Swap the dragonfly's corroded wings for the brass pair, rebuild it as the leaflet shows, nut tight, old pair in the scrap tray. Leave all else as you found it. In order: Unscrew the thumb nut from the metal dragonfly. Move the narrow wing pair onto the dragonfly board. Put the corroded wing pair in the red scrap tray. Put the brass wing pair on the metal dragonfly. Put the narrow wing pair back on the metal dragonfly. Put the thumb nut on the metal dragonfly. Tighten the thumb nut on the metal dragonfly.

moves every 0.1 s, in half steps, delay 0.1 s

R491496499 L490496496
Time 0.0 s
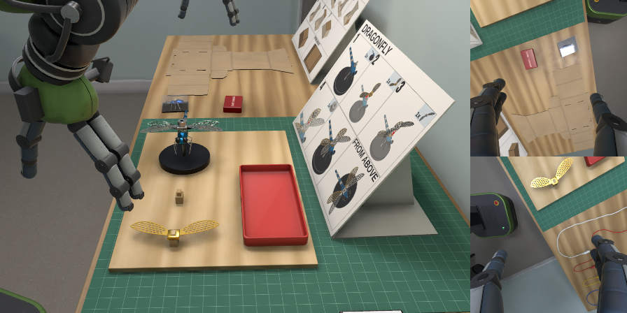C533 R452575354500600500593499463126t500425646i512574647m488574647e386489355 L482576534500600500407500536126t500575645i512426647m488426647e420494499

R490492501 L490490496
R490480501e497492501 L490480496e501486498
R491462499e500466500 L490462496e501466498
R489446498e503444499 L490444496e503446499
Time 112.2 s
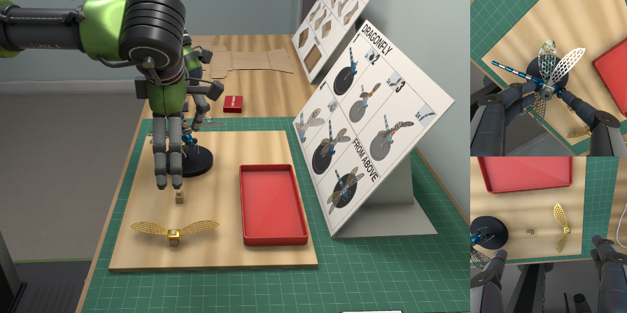C533 R474594399500600500503500400126t500425646i512574647m488574647e389531394 L474604446500600498574499433040t500529645i512472646m488472646e385530497

L496496502500558500500
L499498502500574500500
L499498502498582499500
L499498502498586499500
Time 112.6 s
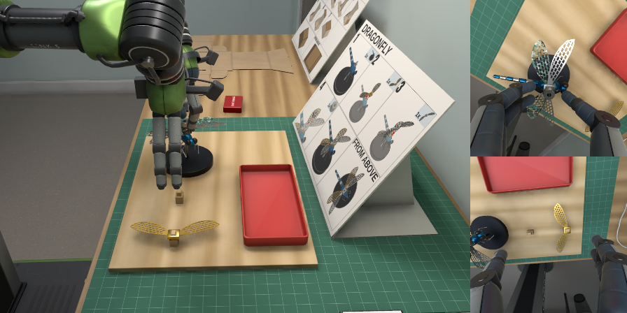C533 R474594399500600500503500400126t500425646i512574647m488574647e389531394 L473604447499600499549500413040t500529645i512472646m488472646e387530497

L500496500498590499500
L498498499498592499500
L498498499498596499500
L499498502498598499500
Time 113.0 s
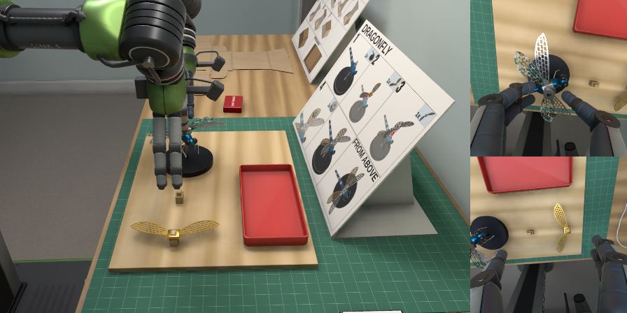C533 R474594399500600500503500400126t500425646i512574647m488574647e389531394 L473604447499600499499499400040t500529645i512472646m488472646e394528496

L499498502499602497500
L499498502498604499500
L497498501498606499500
L497496501500606500500
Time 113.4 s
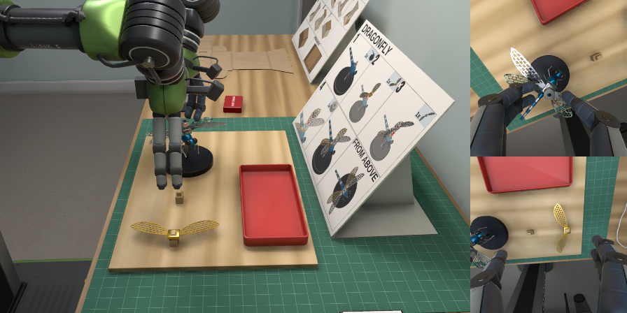C533 R474594399500600500503500400126t500425646i512574647m488574647e389531394 L473604447500600498443499418040t500529645i512472646m488472646e404524492

L497496501501608498500
L498496499501610498500
L498498499500612500500
L498498499500614500500
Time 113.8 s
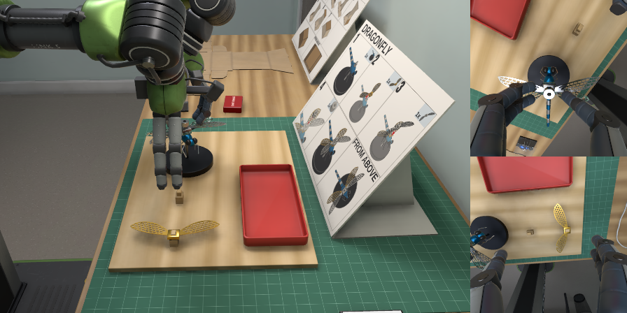C533 R474594399500600500503500400126t500425646i512574647m488574647e389531394 L474604447500600498405500468040t500529645i512472646m488472646e415517486

L499496502500614500500
L497496501501614498500
L497496501499614497500
L494498501499614497500
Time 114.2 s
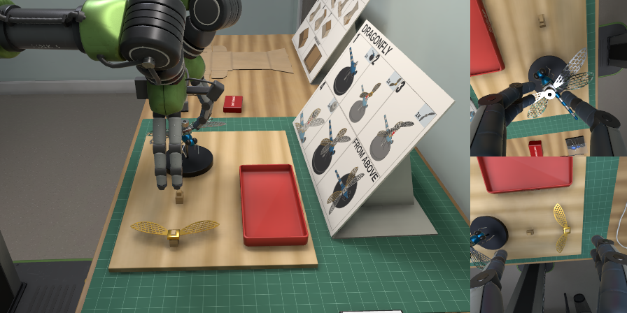C533 R474594399500600500503500400126t500425646i512574647m488574647e389531394 L474604446500600498406500533040t500529645i512472646m488472646e421510479

L496498502499616497500
L496498502501614498500
L496498502501614498500
L497498501501614498500
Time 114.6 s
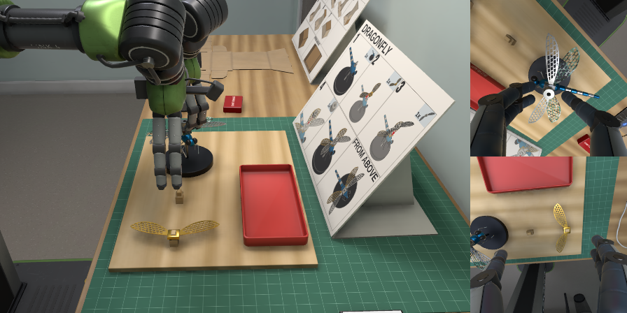C533 R474594399500600500503500400126t500425646i512574647m488574647e389531394 L474604446499600498446502584040t500529645i512472646m488472646e417512475

L496498502499612497500
L496498502499612497500
L496498502500610496500
L496498502500608496500
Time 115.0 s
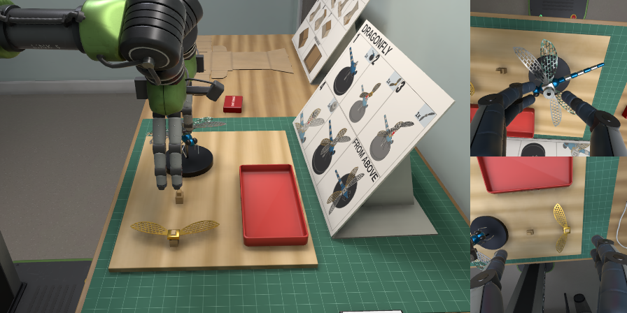C533 R474594399500600500503500400126t500425646i512574647m488574647e389531394 L473603446499600498509502600040t500529645i512472646m488472646e407518478

L496498502500606496500
L496500502499604497500
L496500502499602497500
L498500503499598497500
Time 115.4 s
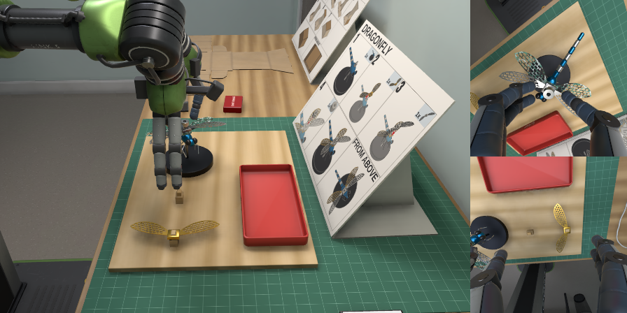C533 R474594399500600500503500400126t500425646i512574647m488574647e389531394 L473603446499600498565502576040t500529645i512472646m488472646e397525484

L498500503499596497500
L499500502499592497500
L499498502499590497500
L498498503498586496500
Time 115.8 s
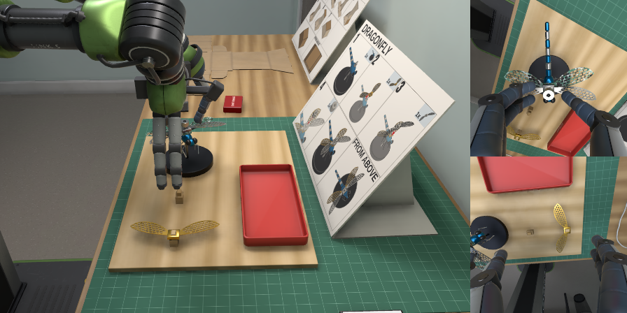C533 R474594399500600500503500400126t500425646i512574647m488574647e389531394 L473604446499600499595502530040t500529645i512472646m488472646e389528490

L498498503498582496500
L498500503498578499500
L502498501499562497500
L503498499498538499500
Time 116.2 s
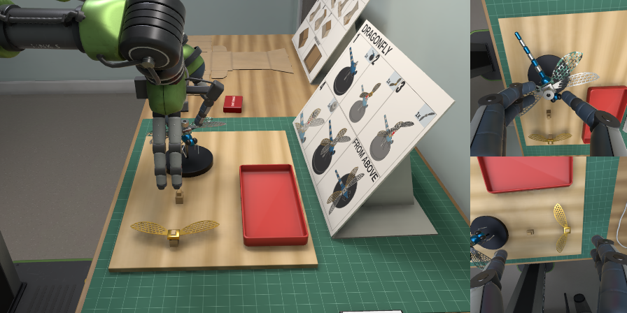C533 R474594399500600500503500400126t500425646i512574647m488574647e389531394 L473604447499600499598501482040t500529645i512472646m488472646e385530495

L503498499
hold
L499500502500502500500
L499498502
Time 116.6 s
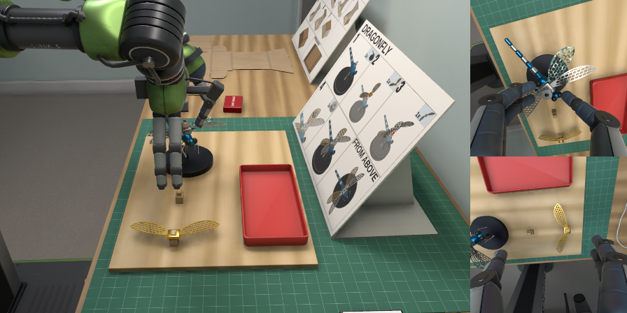C533 R474594399500600500503500400126t500425646i512574647m488574647e389531394 L474603446499600498596500471040t500529645i512472646m488472646e385530496

hold
hold
L497500501t500496500i500504500m500504500
L498504499i500510500m500510500
L497506498t500496500i500504500m500504500
